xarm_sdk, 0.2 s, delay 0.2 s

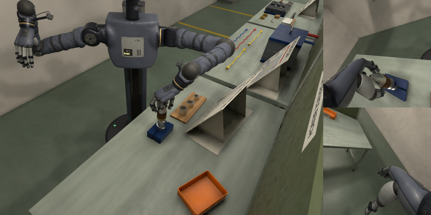R 319 -446 287, 0 0 -100, 100 0 0, 96, tips 15 -12 123, 21 106 124, 4 106 125, -13 107 122, -28 104 102. L 532 153 173, 0 1 -100, -17 99 1, 49, tips 15 -15 124, 24 -79 125, 7 -78 125, -10 -41 66, -21 -39 59. Base. Camera 1279 80 838, -75 7 -66, 5 100 5
right.set_servo_cartesian([319.2, -445.6, 286.9, 180.0, 0.0, 90.0])
right.set_gripper_position(850)
right.move_thumb(14.9, -11.9, 123.1)
right.move_index(21.1, 105.6, 124.2)
right.move_middle(3.9, 106.2, 125.3)
right.move_ring(-12.6, 106.7, 121.6)
right.move_little(-28.2, 104.4, 102.2)
left.set_servo_cartesian([532.4, 153.1, 173.4, 179.6, 0.0, -170.2])
left.set_gripper_position(436)
left.move_thumb(14.8, -14.6, 124.3)
left.move_index(23.5, -79.1, 125.5)
left.move_middle(6.6, -78.5, 125.5)
left.move_ring(-10.2, -40.7, 65.5)
left.move_little(-21.1, -39.3, 59.4)
base.move(0.0, 0.0, 0.0)

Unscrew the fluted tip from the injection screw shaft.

right.set_servo_cartesian([319.5, -446.4, 286.3, 180.0, 0.0, 90.0])
left.set_servo_cartesian([532.4, 151.6, 173.3, 179.7, -0.1, -220.1])
left.set_gripper_position(438)
left.move_thumb(15.2, -14.2, 124.3)
left.move_index(23.5, -79.8, 125.5)
left.move_middle(6.6, -78.4, 125.5)
left.move_ring(-10.3, -40.7, 65.1)
left.move_little(-20.8, -39.4, 59.5)
